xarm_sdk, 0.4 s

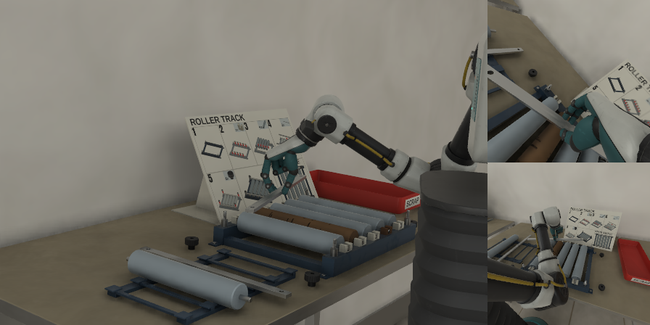R 472 -347 130, 0 0 -100, 99 -14 0, 14, tips 15 33 124, 24 61 125, 5 61 125, -10 43 56, -22 42 51. Base. Camera 189 1366 532, 21 -96 -19, -97 -22 5
arm.set_servo_cartesian([471.6, -347.0, 130.0, -179.9, 0.2, 82.1])
arm.set_gripper_position(122)
arm.move_thumb(15.3, 32.6, 123.8)
arm.move_index(23.8, 61.5, 125.0)
arm.move_middle(5.0, 61.3, 125.1)
arm.move_ring(-10.4, 43.1, 55.8)
arm.move_little(-21.8, 41.7, 51.2)
base.move(0.0, 0.0, 0.0)

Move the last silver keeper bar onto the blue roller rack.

arm.set_servo_cartesian([477.8, -301.3, 133.8, -179.8, 0.0, 94.5])
arm.set_gripper_position(0)
arm.move_thumb(19.3, 65.3, 108.5)
arm.move_index(21.0, 44.6, 118.1)
arm.move_middle(5.1, 44.7, 116.8)
arm.move_ring(-10.2, 42.6, 55.9)
arm.move_little(-21.0, 40.8, 52.0)
base.move(-0.1, -0.1, 0.0)
